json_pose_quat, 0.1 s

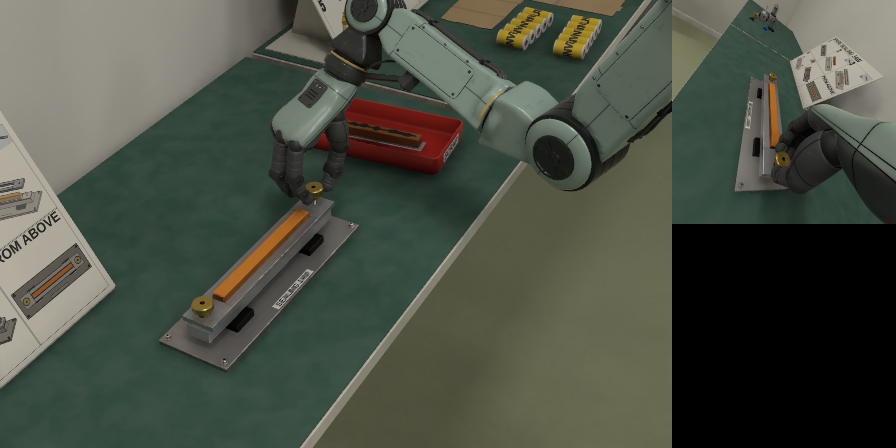R 618 141 932, 0 0 -100, 18 98 0, 21, tips 20 38 148, 31 77 149, 8 77 150, -14 52 67. Camera -263 870 1737, 60 -52 -61, -68 -74 -4
{"arm": {"position": [0.618, 0.141, 0.932], "rotation": [0.001, 0.090, 0.996, -0.001], "gripper": 0.021, "thumb": [0.020, 0.038, 0.148], "index": [0.031, 0.077, 0.149], "middle": [0.008, 0.077, 0.150], "ring": [-0.014, 0.052, 0.067]}}

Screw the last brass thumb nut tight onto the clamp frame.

{"arm": {"position": [0.618, 0.141, 0.931], "gripper": 0.006, "thumb": [0.020, 0.045, 0.146], "index": [0.030, 0.075, 0.149], "middle": [0.008, 0.073, 0.148], "ring": [-0.013, 0.052, 0.067]}}
